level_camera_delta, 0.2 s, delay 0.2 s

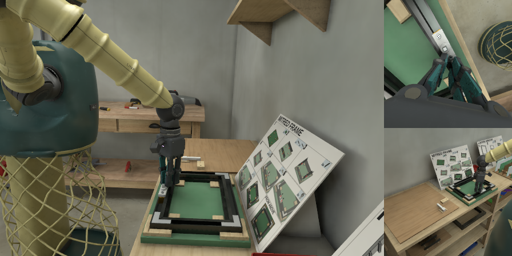R -62 362 739, 0 100 0, -66 0 76, 14. Camera 1294, 1 25 97, 100 -3 0

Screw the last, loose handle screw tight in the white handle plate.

R497500502500480499509
